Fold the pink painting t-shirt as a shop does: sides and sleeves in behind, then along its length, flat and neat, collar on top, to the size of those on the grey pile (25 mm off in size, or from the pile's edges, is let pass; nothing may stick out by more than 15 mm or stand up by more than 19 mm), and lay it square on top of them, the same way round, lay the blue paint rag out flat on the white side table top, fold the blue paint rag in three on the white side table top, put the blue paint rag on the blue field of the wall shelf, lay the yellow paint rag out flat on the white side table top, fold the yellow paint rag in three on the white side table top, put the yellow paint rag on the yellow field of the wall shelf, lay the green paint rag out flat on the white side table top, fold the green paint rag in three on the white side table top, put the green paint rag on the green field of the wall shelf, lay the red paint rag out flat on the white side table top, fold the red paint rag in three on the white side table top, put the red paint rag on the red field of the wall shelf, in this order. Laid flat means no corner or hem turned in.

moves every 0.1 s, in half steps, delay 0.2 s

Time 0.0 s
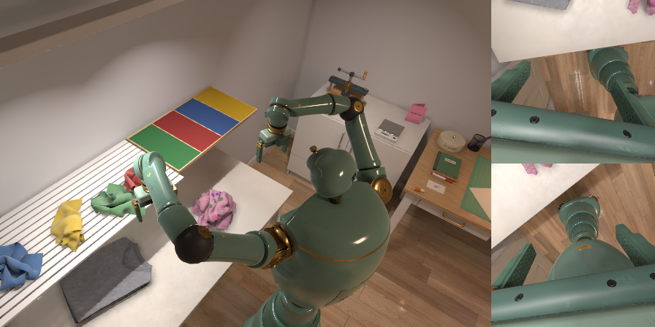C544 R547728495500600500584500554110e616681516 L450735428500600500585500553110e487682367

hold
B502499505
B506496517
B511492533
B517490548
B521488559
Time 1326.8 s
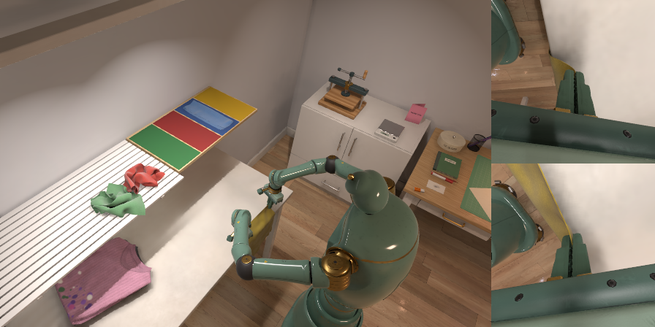C544 R563868544493600494442501581002e636801563 L527867495508598520438489578002e530795415

R498500501500502500500 L498500501
hold
hold
hold
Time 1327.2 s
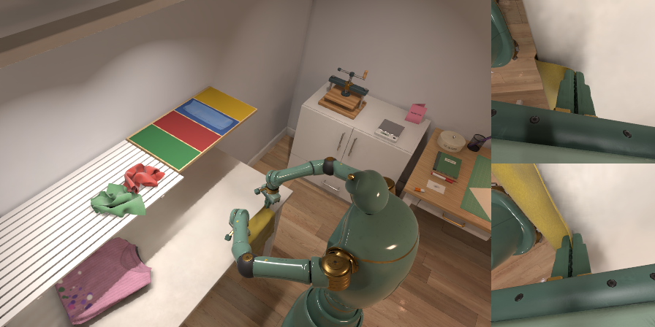C544 R562869545493600495443500582002e635801562 L525868497505598520437488577002e531795416

hold
hold
hold
hold
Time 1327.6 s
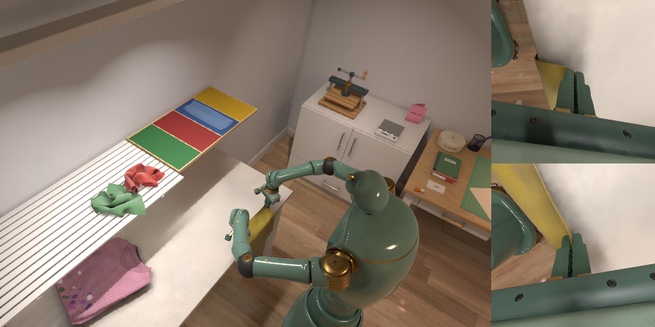C544 R561869545493600495443500582002e635801562 L525868497505598520437488577002e531795416

hold
B502500500
B504500500
B506500500
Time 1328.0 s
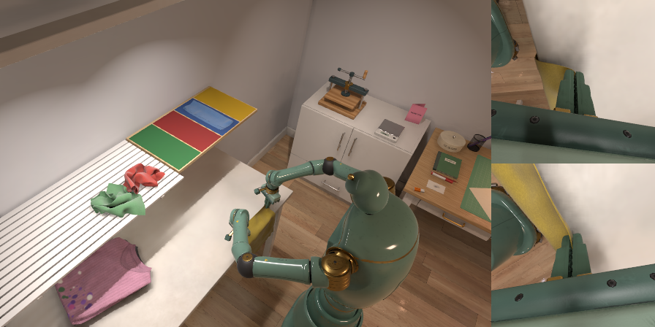C544 R561869545493600495443500582002e635801562 L525868497505598520437488577002e530795416

B507500500
B509500500
B511500500
B513500500
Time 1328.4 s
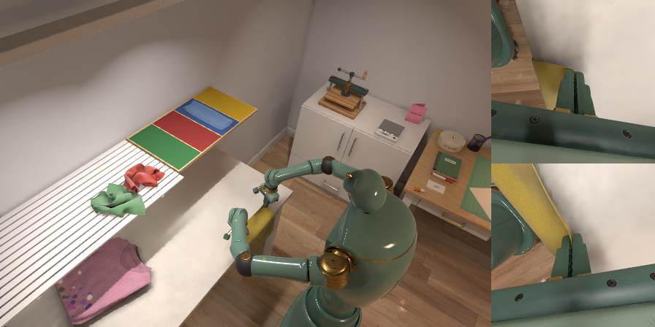C544 R560869546493600495443500582002e633801563 L523868498506598520437488577002e529795418

B515500500
B516500500
B517500499
B519500499
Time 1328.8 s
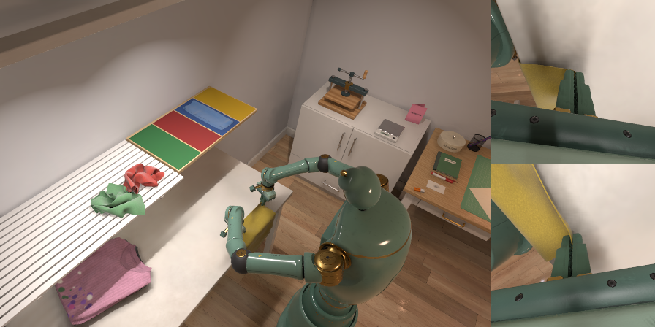C544 R554869550493600495443500582002e627801568 L518868502505598520437488577002e523795422

B520500500
B521500500
B522500500
B523500500
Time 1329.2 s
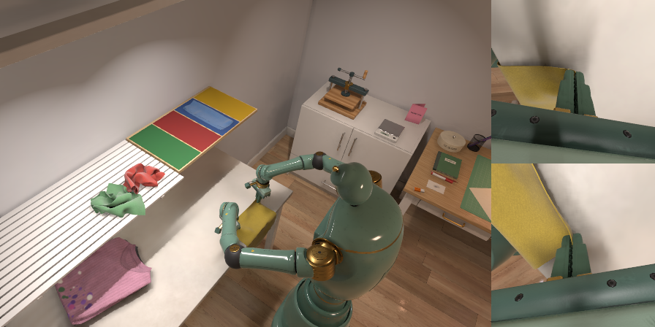C544 R549869555493600495443500582002e622801571 L512868506505598520438488577002e518795426

B523500500
B524500499
B524499499
B524499500
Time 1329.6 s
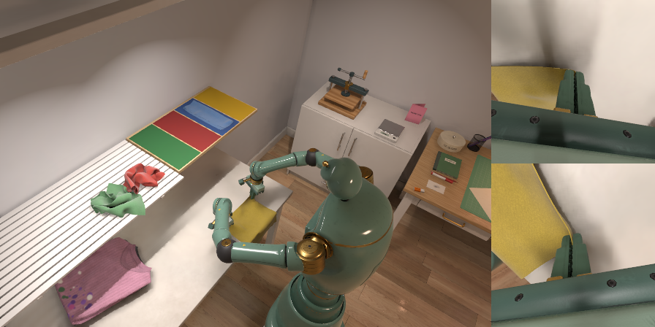C544 R540869560493600495443500582002e614801577 L504868512506598520438488577002e509795432

B525500500
B525500500
B524500500
B523500500
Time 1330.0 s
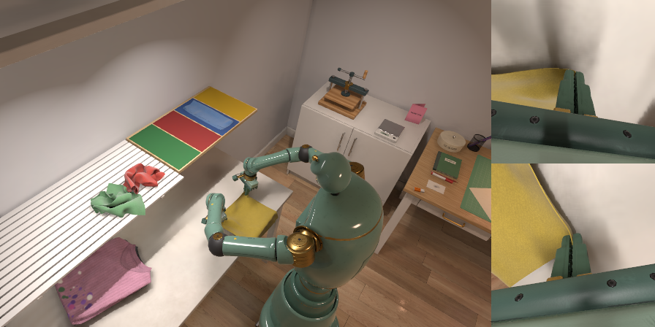C544 R531869568493600495443500582002e603801585 L495868519505598520438488577002e499795440

B522500499
B522500499
B521500500
B521500500
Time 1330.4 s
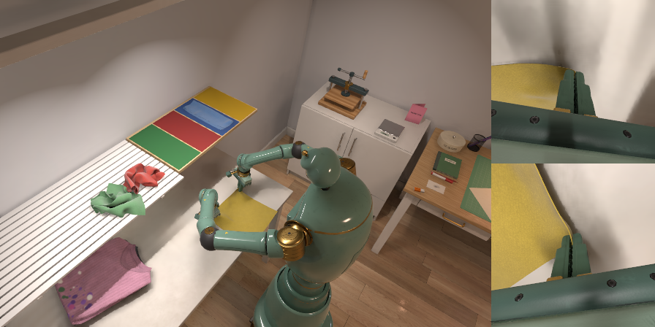C544 R523869574493600495443500582002e596801591 L487868525506598520438488577002e490795446

B519500500
B517500500
B516500500
B514500500
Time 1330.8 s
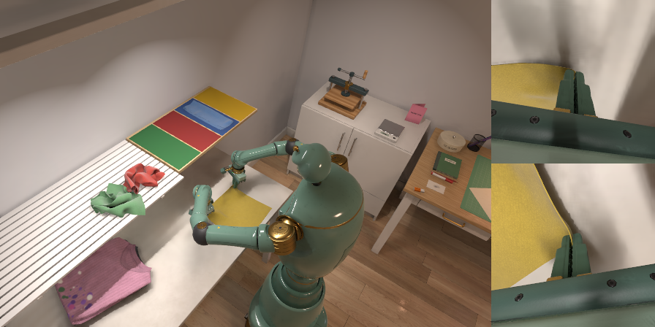C544 R516869578493600495443501582002e590801595 L480868530506598520438488577002e485795450

B513500500
B512500500
B510500500
B507500500
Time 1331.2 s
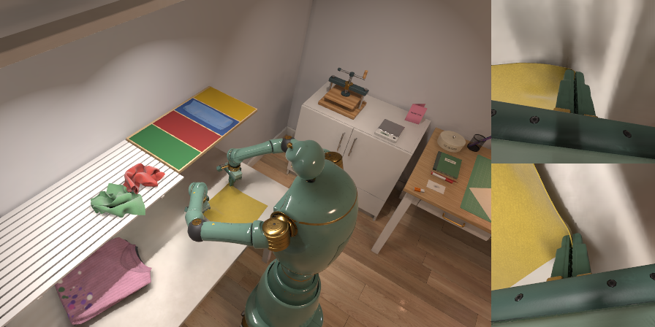C544 R511869582493600495443500582002e584801599 L474868534506598520438488577002e479795454

B505500500
B504500500
hold
hold
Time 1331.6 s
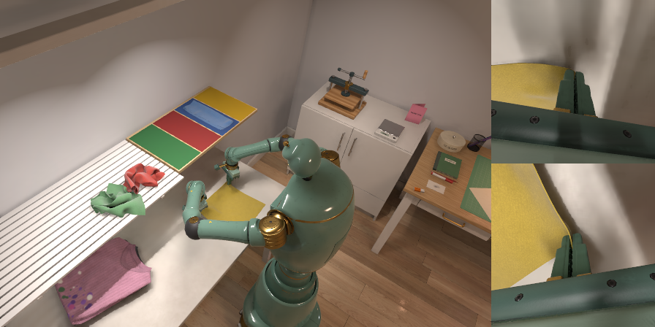C544 R509869584493600495443500582002e582801600 L472868536506598520438488577002e477795455

hold
hold
hold
R497512502 L497512502
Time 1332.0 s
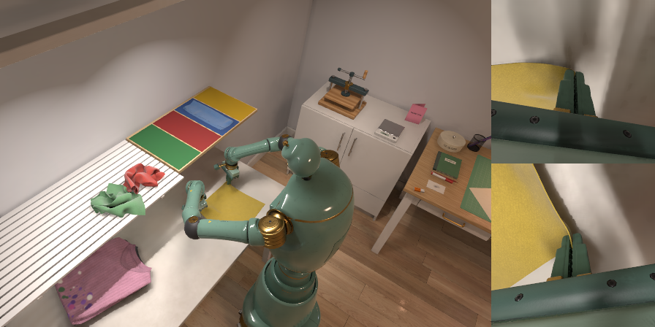C544 R508869584493600495443500582002e582801601 L472868536506598520438488577002e477795456

R496524505 L493522504
R496530505 L493526507
R496528505500500500512 L494524506500500500514
R492520510 L490518504500500500513
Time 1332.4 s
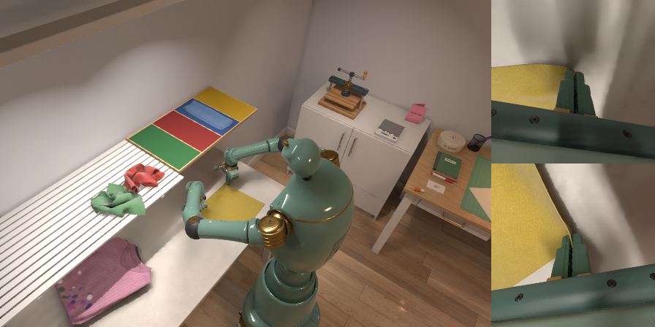C544 R507873585493600495443501582002e581804599 L471872537506598520438488577002e478798458

R486510516501500502520 L480508503501500502509
R481506519 L473504503
R479504523 L469504503500500500509
R476500526500500500500 L466502502
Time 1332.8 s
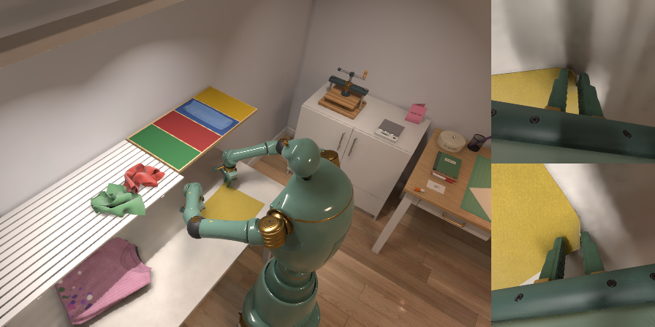C544 R505876587493600494443500582022e579805597 L468875538506598520438488577015e479799459

R476496529500500500511 L466496502500500500509
R481476519 L478476502
R493456507501502502522 L491458501501502502522
R512458500501512502500 L500466496500514504500
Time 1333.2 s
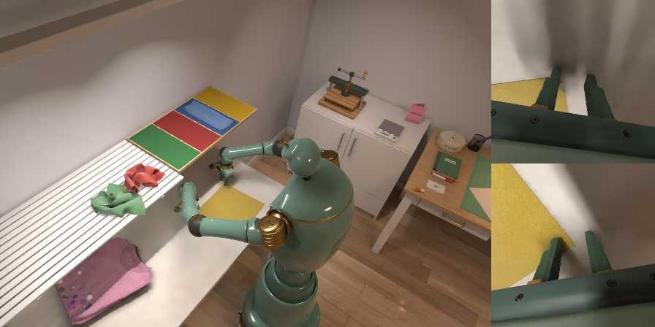C544 R500877593493600494443501582033e574805593 L461875538506598520438488578033e480800462

R528470496500524500500 L504484495499526506500
R535476495500528500500 L506492494499532506500
R536478494500528500500 L507494496500534504500
R537478491500528500500 L507494496500534504500
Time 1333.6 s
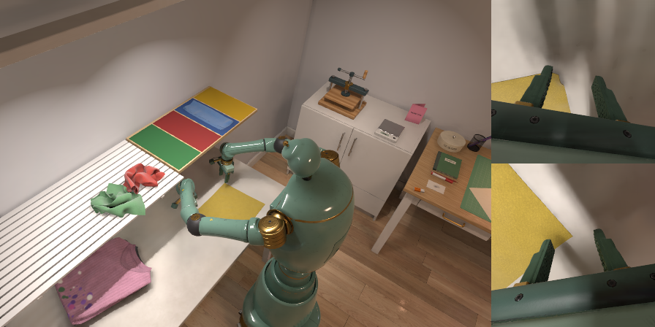C544 R503868593492600496454500589055e580801600 L460869538506598519449486585055e478797461

R537478491498528501500 L508494495500532507500
R535478492498528501500 L508494495500532507500
R532480494500526500500 L507494496499534506500
R520488495500516500500 L506494494499534506500
